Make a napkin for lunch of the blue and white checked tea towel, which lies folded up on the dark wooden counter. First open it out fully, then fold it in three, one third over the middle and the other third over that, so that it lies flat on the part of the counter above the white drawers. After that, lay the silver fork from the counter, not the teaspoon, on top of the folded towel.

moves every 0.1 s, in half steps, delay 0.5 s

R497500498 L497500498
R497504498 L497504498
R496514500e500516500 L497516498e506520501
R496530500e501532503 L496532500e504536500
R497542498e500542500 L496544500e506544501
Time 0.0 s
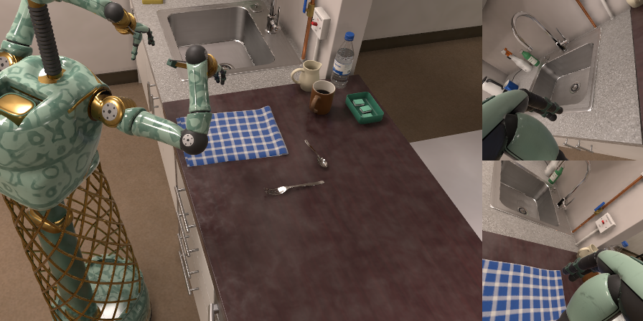C546 R490734543500600500547500588081t513490603i518589604m503590605e481728482 L433743601500600500453500412080t513510603i518411604m503411605e366685584

R498548499e497546496 L497548498e508544502
R496548500e499544497 L497546498e508544502
R496540500e500540500 L496540500e506542501
R497534498e500536500 L496538500e504540500
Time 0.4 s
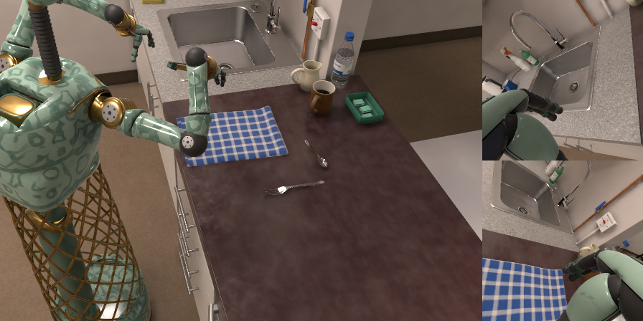C546 R490738543500600500547500588081t513490603i518589604m503590605e481732482 L433747600500600500453500412080t513510603i518411604m503411605e366689584

R497534498e500536500 L497536498e505540498
R496538500e502540501 L497538498e504542500
R496538500e501540503 L496538500e504542500
R497534498e502538501 L496536500e504542500
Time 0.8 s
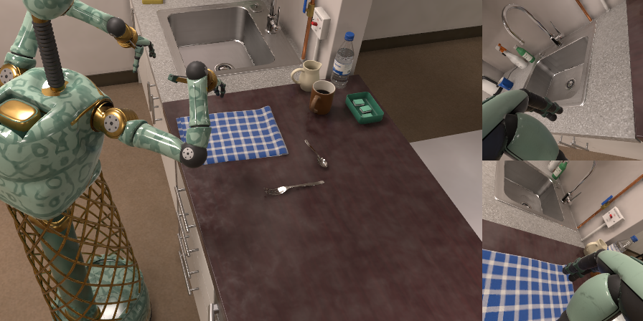C546 R490749543500600500547500588081t513490603i518589604m503590605e480741481 L433757601500600500453500412080t513510603i518411604m503411605e367698584

R497526498e503532504 L497526498e503540499
R497514498 L497514498e503526499
hold
R496498500
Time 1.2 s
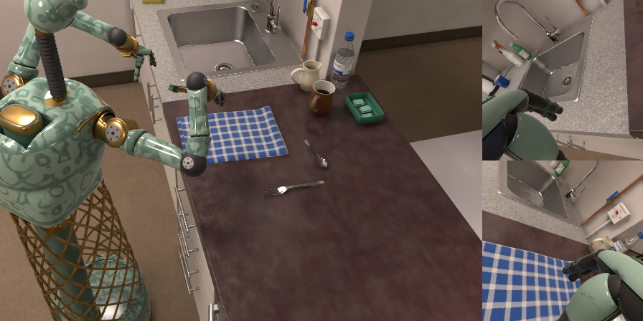C546 R490757543500600500547500588081t513490603i518589604m503590605e480750481 L433766601500600500453500412080t513510603i518411604m503411605e367707584

L497500498
hold
Rt500502501i500498501m500498500 L496502500
R506504494500508500500t500510501i500490501m500489500 L476502502500496500500
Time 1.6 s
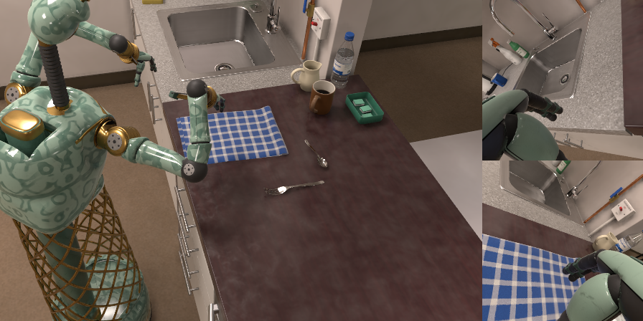C546 R490761543500600500547500588081t513490603i518589604m503590605e481754482 L433769601500600500453500412080t513510603i518411604m503411605e366712584

R514506487500518500500t500511501i500489501m500488500 L451500505500492500500
R520508484501524498500t500513500i500488500m500488500 L433498509500490500500
R525512480501530498500t500511500i500490500m500488500 L421500511500486500500
R531514478500534500500t500512500i500489500m500488500 L416500510500484500500
R533514477498536499500t500514500i500489500m500488500 L418500511500486500500
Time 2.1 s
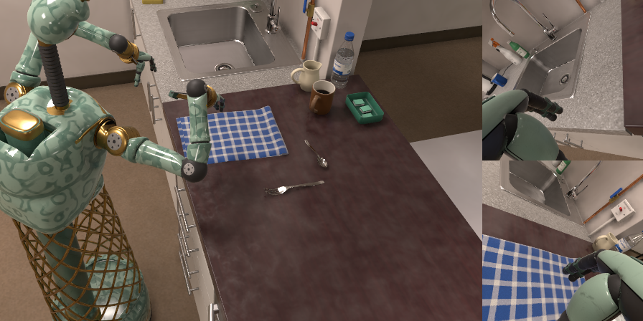C546 R491761543500600500548500588081t513491604i518588605m503589605e481754482 L432769601500600500453500412080t513510603i518411604m503411605e365711584

R533514477498536499500t500512500i500489500m500488500 L420502512499486502500
R533512477501536498500t500506499i500496499m500498499 L417502513499484502500
R533512477501534498500t500499500i500498500m500498500 L417500513501484503500e434512504
R532512476498534499500t500501500i500498500m500499500 L418500511501486503500e432528515
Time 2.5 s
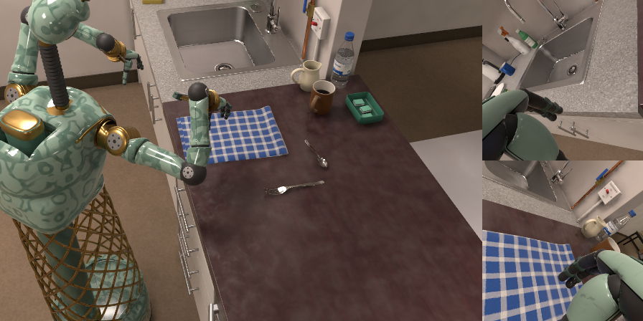C546 R496763539500600501565500576054t513506604i518573606m503573605e480757480 L417769603500600500461500408080t513510603i518411604m503411605e351709584

R531512478498536499500t501516497i500488498m500493499 L418500511499486502500e429542520
R532514479499536497500t500504500i500497500m500497500 L418500511500486500500e431550516
R532514479499534497500t501513497i500491498m500495499 L430502511501486503500e445546513
R533512477500534500500t499494501i500504501m500501501 L445502508501488503500e461540508
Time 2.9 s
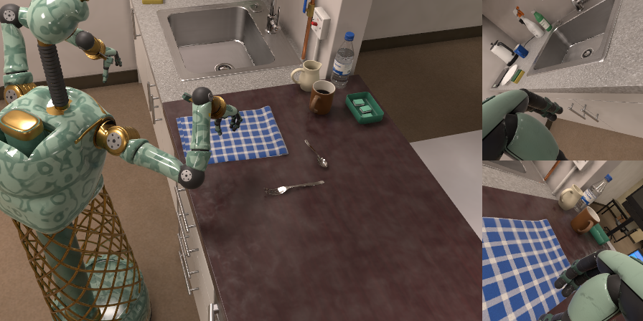C546 R505766534500600501583500556032t513518604i518562605m503562605e479759479 L400769606501600500472500404080t513510603i518411604m503411605e336710585

R534514476500536500500 L469500503e478524506
R533514477499536497500i500505501 L487500499
R533512477499534497500
R533512477501534498500
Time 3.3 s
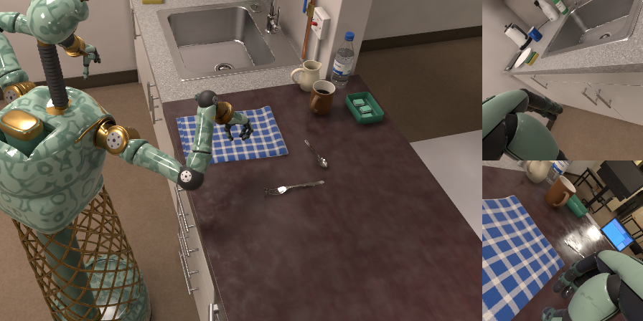C546 R512769529500600500595500531019t513525603i518556605m503558605e479759479 L383769608501600500482500402080t513510603i518411604m503411605e320721588

R531512478501536498500
R531510478498536499500
R531508478498534499500
R531506478501534498500
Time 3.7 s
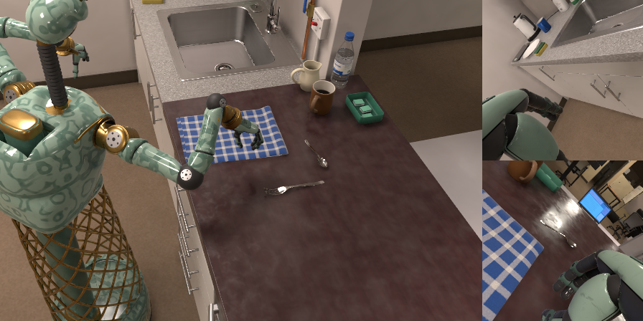C546 R521772524500600500600500504025t512521604i518558605m503559606e479758479 L377769609500600500485500401080t513510603i518411604m503411605e317724589

R532506479501534498500
R533506477499534497500
R532506476498534499500
R531506478500536500500
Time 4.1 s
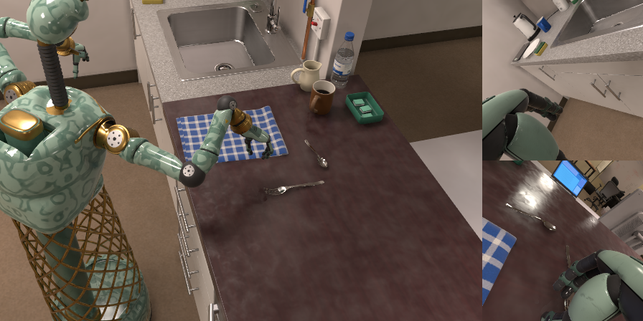C546 R528775519500600500597500477026t512520604i518559605m503559606e481756482 L377769609500600500486500401080t513510603i518411604m503411605e317724589

R532506479501536498500
R532506479499534497500
R531510478499534497500
R531514478503534495500
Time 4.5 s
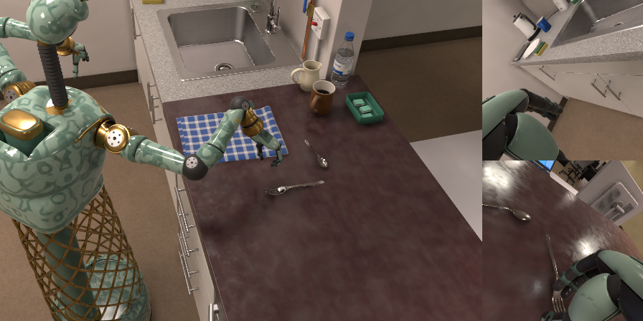C546 R536777514500600500588500452026t512520604i518559605m503559606e482753486 L377769609500600500486500401080t513510603i518411604m503411605e317724589

R528518479505532491500
R525522480506530490500
R521520482505524491500
R514516487504518493500
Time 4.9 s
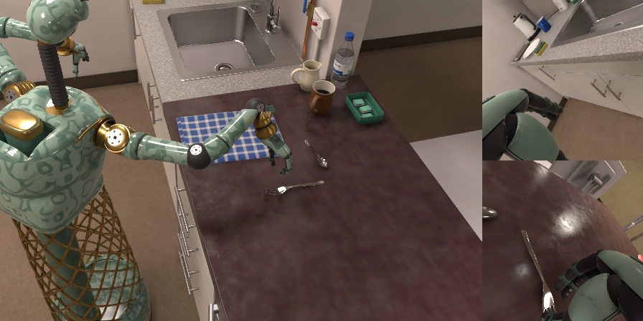C546 R544779510500600500571500430026t512520604i518559605m503559606e485748493 L377769609500600500486500401080t513510603i518411604m503411605e317724589

R506508494503510495500
hold
hold
hold
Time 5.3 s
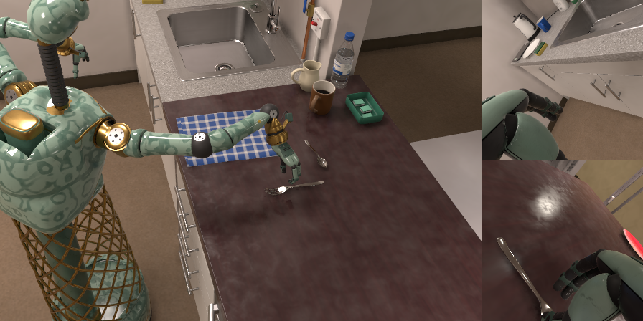C546 R552783505505600503552500415026t512520604i518559605m503559606e486747501 L377769609500600500486500401080t513510603i518411604m503411605e316724588

hold
hold
L496500500
L494500499
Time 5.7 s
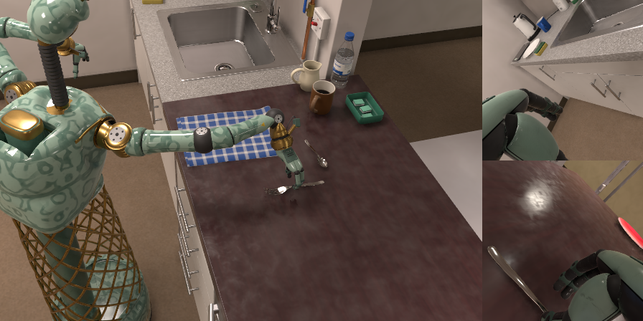C546 R554785504508600504547500412026t512520604i518559605m503559606e486747503 L377769609500600500486500401080t513510603i518411604m503411605e316724588

hold
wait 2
R497516498
R500530500
R500530500
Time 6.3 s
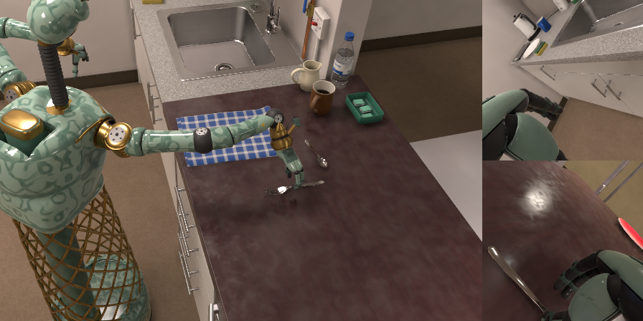C546 R554785504508600504547500412026t512520604i518559605m503559606e486747503 L377769609500600500486500401080t513510603i518411604m503411605e316724588

R498526499
R497522498
R495518497
R494512499
hold
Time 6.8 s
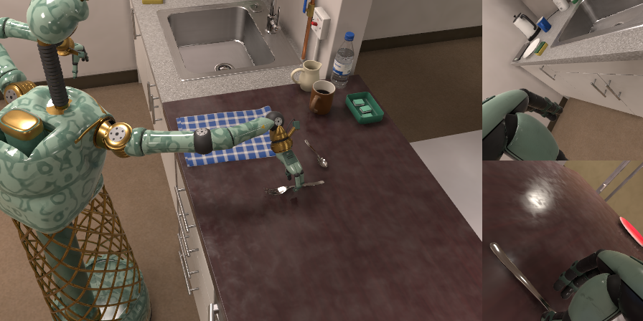C546 R554789504508600504547500412026t512520604i518559605m503559606e486749504 L377769609500600500486500401080t513510603i518411604m503411605e316724588

hold
R498508499
R498506499t499503501i500496500m499497501
Ri500495500
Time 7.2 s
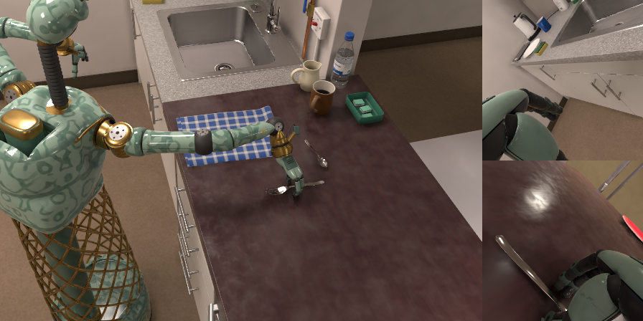C546 R554793504509600504547499412025t513521604i518559605m504558604e486750504 L376769609500600500486500401080t513510603i518411604m503411605e316724588

Rt500504500m500496501
Rt500506500i500495500m500496500
Rt499506499i500495500m500495500
Rt499506500i500495500
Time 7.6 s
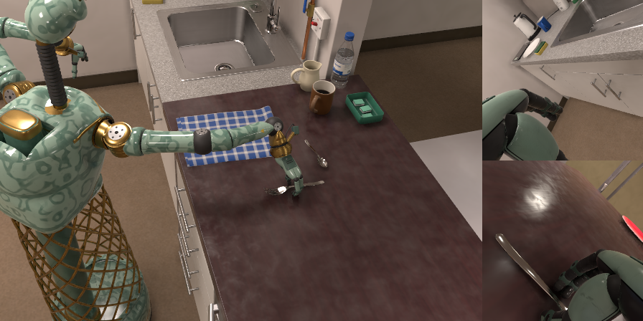C546 R554793504508600504547499412025t513521604i518559605m504559604e486750504 L376769609500600500486500401080t513510603i518411604m503411605e316724589

Rt499506500i500495500m500496501
Ri500495500m500496501
Rt500507499i500494500m500495500
Rt500508499i500494500m500495500
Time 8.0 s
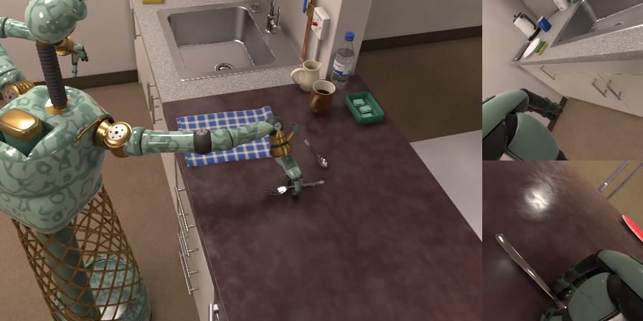C546 R554792504508600504547499412018t513524605i518553605m503555605e486750504 L376769609500600500486500401080t513510603i518411604m503411605e316724589

Rt500505499m500495500
Rt500502499i500499499m500495500
Rm500497500
Rt500509498i499494498m500500499
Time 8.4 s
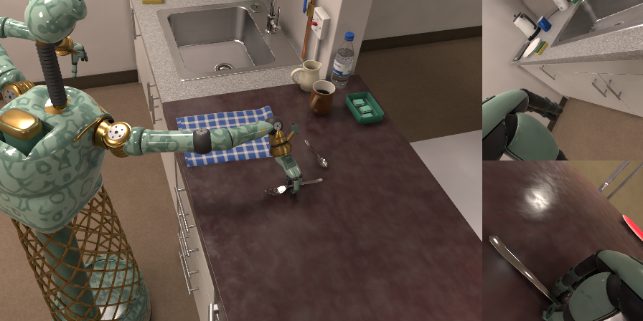C546 R554792505508600504547500412008t513528605i518547606m503550605e486750504 L376769610500600500486500401080t513510603i518411604m503411605e316724588

Rt501516495i499492497m500500499
Rt501519494i499491496m500499499
Rm500497499
Ri500494497m500497499
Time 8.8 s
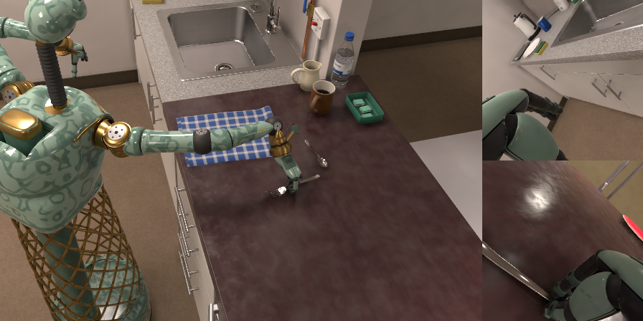C546 R554792505508600504547500412003t513528605i518544606m503545605e486750504 L376769610500600500486500401080t513510603i518411604m503411605e316724589

Rt503510496
Rt504511496m500498499
hold
hold
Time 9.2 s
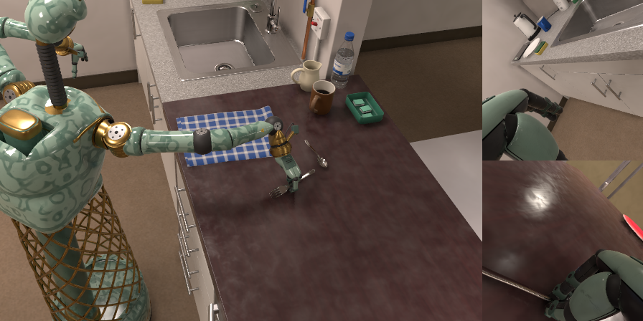C546 R554793505508600504547500412000t512535603i517538604m503544604e486750504 L376769610500600500486500401080t513510603i518411604m503411605e316724588

R497494496t504509497m501498499
R497484498t503510497m501498500
R490472501
R482462508i498494497
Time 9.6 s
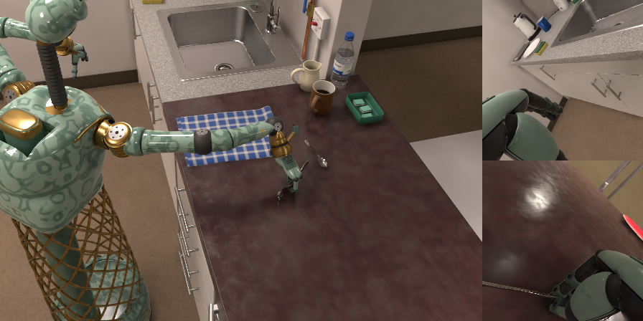C546 R554793505508600504547500412000t511537603i519537604m503543603e486750504 L376769609500600500486500401080t513510603i518411604m503411605e316724588

R475452511t503510496i497493497
R473450512m500496498
R482468508
Ri500492496
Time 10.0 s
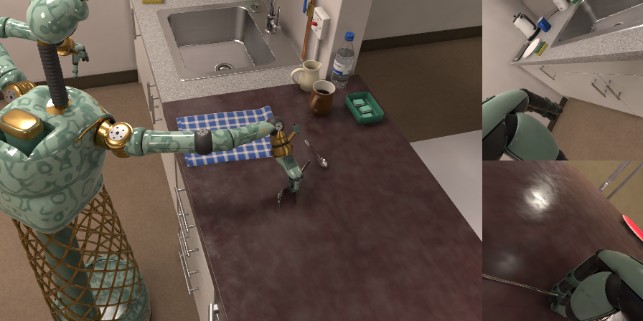C546 R555791504508600504547500412000t511539603i519538604m504544604e486749503 L377769609500600500485500401080t513510603i518411604m503411605e316724588

Rt506511496
hold
hold
hold
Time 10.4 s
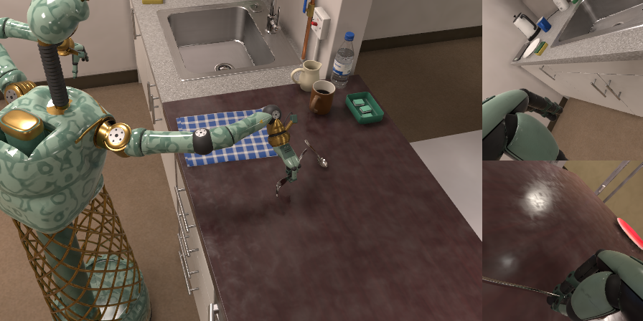C546 R551781507508600504547500412000t509538603i515538604m504544605e486746501 L376769609500600500486500401080t513510603i518411604m503411605e316724588

R490498497
R489498496
R490498497
Rt506512495
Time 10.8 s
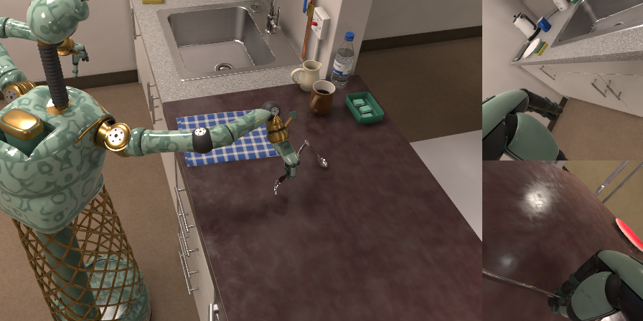C546 R551781507508600504547500412000t508538603i515537603m504545605e486746501 L377769609500600500486500401080t513510603i518411604m503411605e316724588

hold
hold
R491494472495502497500t505511496
R485488441489502496500
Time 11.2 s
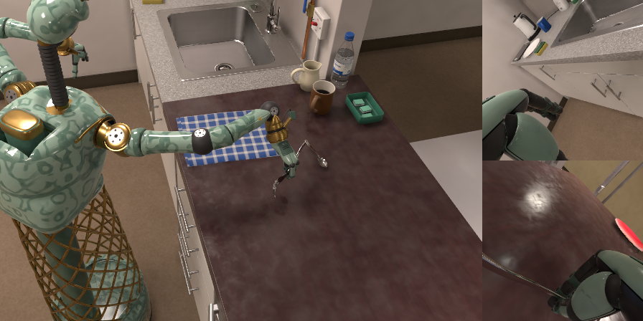C546 R550781507508600504547500412000t508538603i515537603m504545605e485746499 L377769609500600500486500401080t513510603i518411604m503411605e316724588

R480486418484502496500
R476486404481502494500
R474486399481500494500
R474490399481502494500
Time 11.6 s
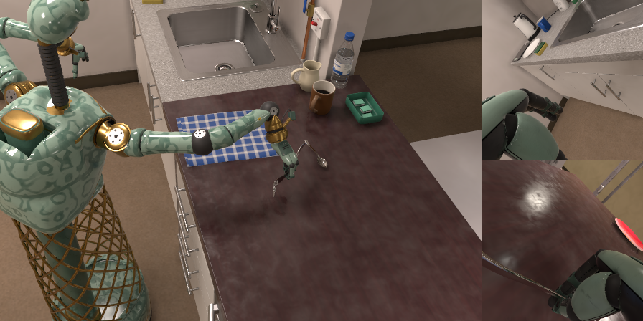C546 R550781506508600503547499412000t508538603i515537603m504545605e485747497 L377769609500600500486500401080t513510603i518411604m503411605e316724588

R472496399484502496500e471542449
R469502400488500498500e464528445
R466504396489500499500t504511496e460518445
R466506396489502499500e454510447
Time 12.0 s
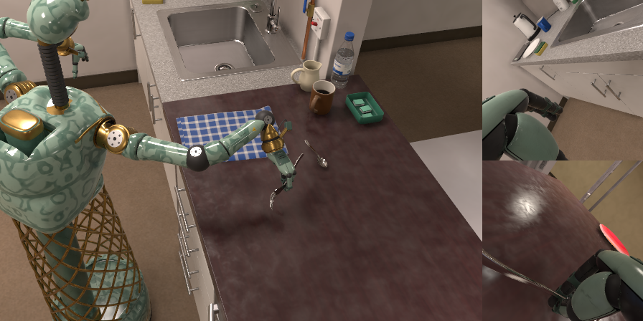C546 R546778487513599491546486412000t508538603i515537603m504545605e482755484 L377769609500600500485500401080t513510603i518411604m503411605e316724588

R466506396489502499500e451496448
R468506397492500498500e449488451
R467504399492500498500e447484456
R467506404492502498500e452478464
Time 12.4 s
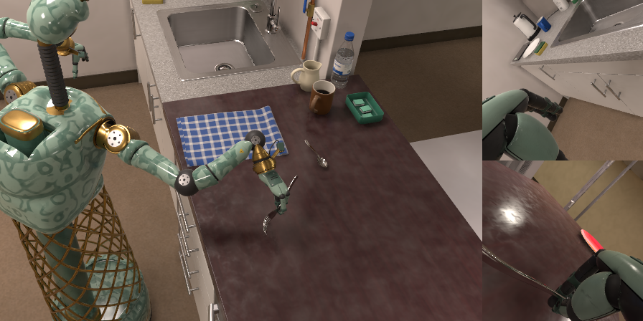C546 R540777465515597482545477414000t508538603i515537603m504545605e473763472 L377769609500600500486500401080t513510603i518411604m503411605e316724589

R473510421492502498500e460472473
R480512441494500499500e473476483
R487516463497500498500e483488490
R492522482e491498495
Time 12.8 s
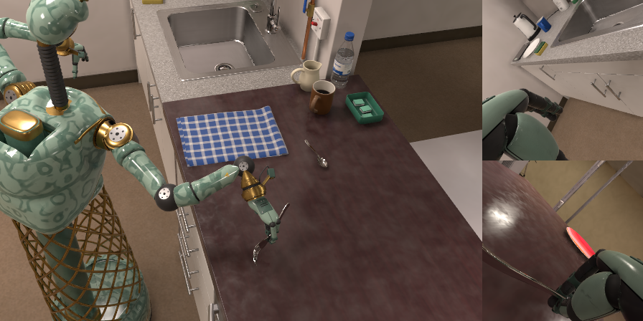C546 R534779441516596476544471415000t508538603i515537603m504545605e462761460 L377769609500600500486500401080t513510603i518411604m503411605e316724589

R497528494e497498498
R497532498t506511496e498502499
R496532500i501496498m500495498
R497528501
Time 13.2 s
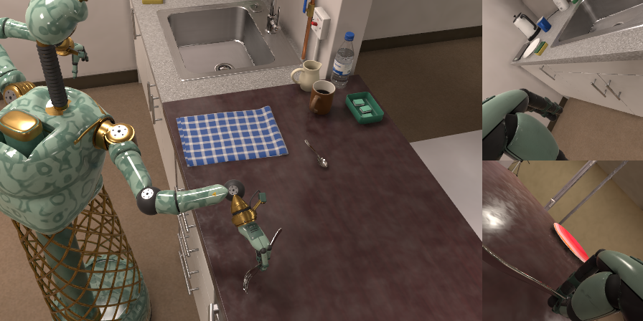C546 R529781425517594471543466416000t508538603i515537603m504545605e455757456 L377769609500600500486500401080t513510603i518411604m503411605e316724589

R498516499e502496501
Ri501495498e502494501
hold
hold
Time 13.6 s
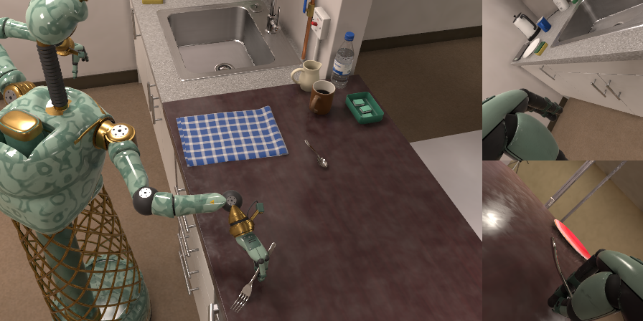C546 R528788423518594470543466417000t508538603i515537603m504545605e453757456 L377769609500600500486500401080t513510603i518411604m503411605e316725588

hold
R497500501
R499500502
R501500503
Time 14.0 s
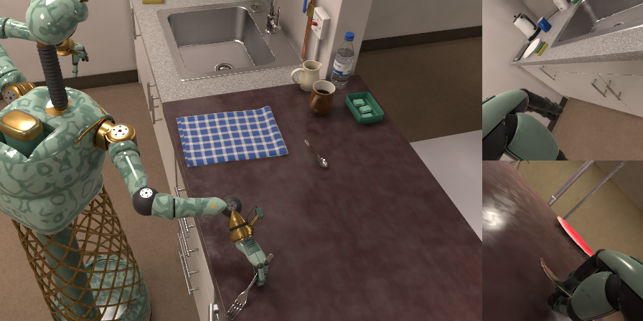C546 R528791423518594471543466416000t509539603i517538604m503545605e454757456 L377769609500600500486500401080t513510603i518411604m503411605e316725588

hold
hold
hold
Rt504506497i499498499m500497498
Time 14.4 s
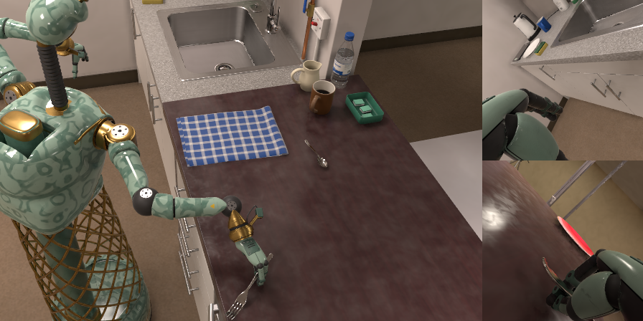C546 R528791423518594471543466416000t510540603i518537604m503545605e454757456 L377769609500600500486500401080t513510603i518411604m503411605e316724588

Rt503497500i500506501m500503499
Rt503486502i502518503m500509500
Rt503483502i501518501m500511500
Ri501515501
Ri499506500
hold
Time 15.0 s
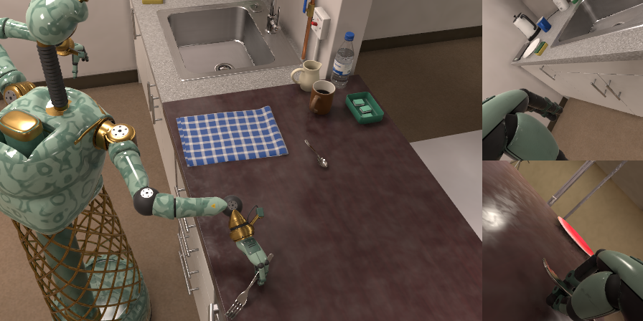C546 R529791424518594471543466416000t510540602i517538604m503545605e454757456 L377769609500600500486500401080t513510603i518411604m503411605e316725588

Rt500497500
R498488499
R498466499
R498452503502496501500
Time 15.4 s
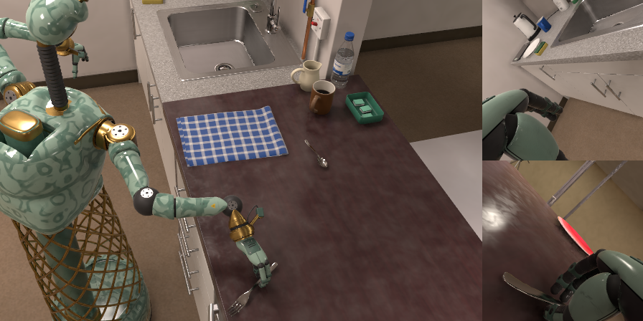C546 R529791424518594471543466416018t512524604i519555605m503556605e454757456 L377769609500600500486500401080t513510603i518411604m503411605e316724588

R500450509504488505500t500501500
R501454514508482507500t500501500
R504462518509476508500
R506468517509476508500
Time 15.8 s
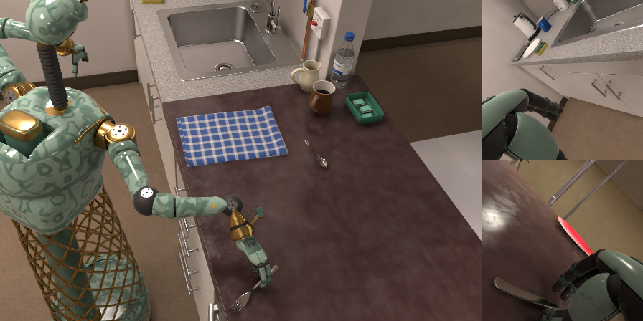C546 R529789423518594471543466417022t513522604i518556606m503556605e454756456 L377769609500600500486500401080t513510603i518411604m503411605e316724589

R506472515509478508500
R503482511506484506500
hold
R497498501
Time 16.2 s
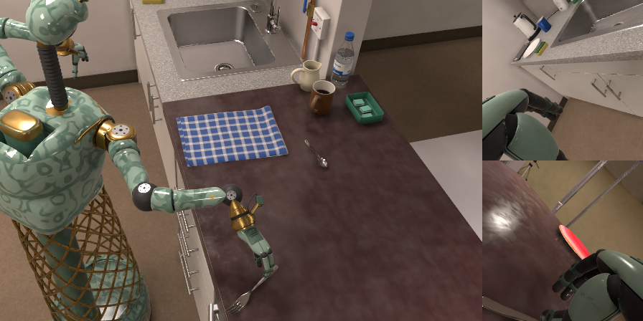C546 R529779426516596477553472420022t513522604i518556606m503556605e454751456 L377769609500600500486500401080t513510603i518411604m503411605e316725588

hold
hold
R499500502
R504504509503498499500
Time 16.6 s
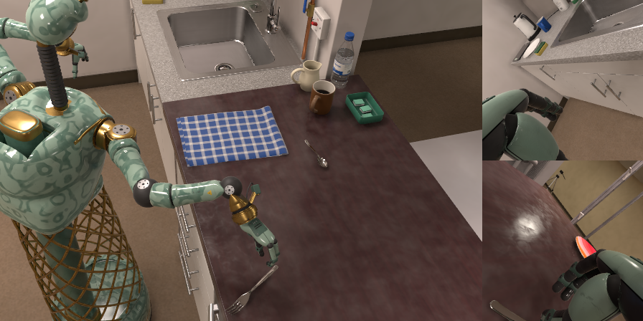C546 R531774429514598484565479427021t513522604i518556606m503556605e455749456 L377769609500600500486500401080t513510603i518411604m503411605e316724588

R513508521504494497500
R523514536504490497500
R535520552506488497500
R545524571510484494500e530522517
R551524588512478491500
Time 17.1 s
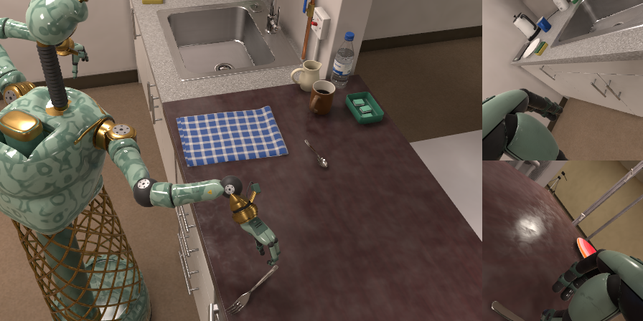C546 R531774430515598485566479427021t513522604i518556606m503556605e455749457 L377769609500600500486500401080t513510603i518411604m503411605e316724588

R558522610513474489500
R559520632516472488500
R556514650519468486500
R551504671523462483500e545518543 Le502498501
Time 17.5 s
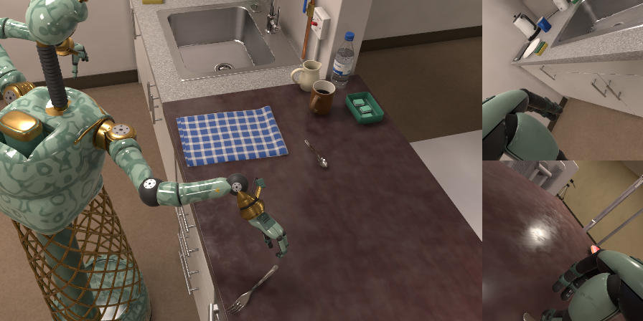C546 R540778442519598492572481433021t513522604i518556606m503556605e460752459 L377769609500600500486500401080t513510603i518411604m503411605e316725588

R544490692524460481500e548512554
R529474711525456480500e545502562
R509458725528452479500
R485440735531450478500
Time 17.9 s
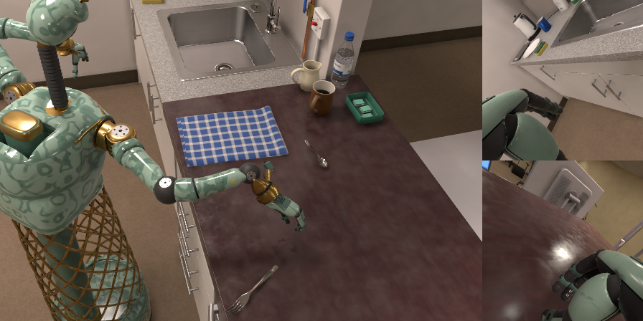C546 R554783471528596508583480448021t513522604i518556606m503556605e468755466 L377769609500600500486500401080t513510603i518411604m503411605e316725588

R460426739531448478500
R437426731530444480500e529468580 Le503498502
R434458688525450484500e520466571
R453502620518464492500e510472552
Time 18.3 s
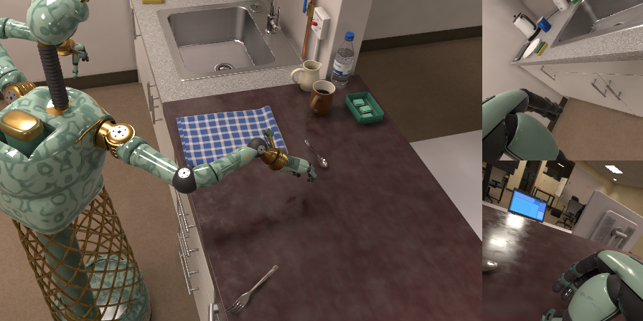C546 R562778518534587535593475473021t513522604i518556606m503556605e479756478 L377769609500600500486500401080t513510603i518411604m503411605e316725588

R478546559511478501500e506484535
R494560524507484504500e503490527
R497562510505484503500e503490527
R497554501503484502500e501488526
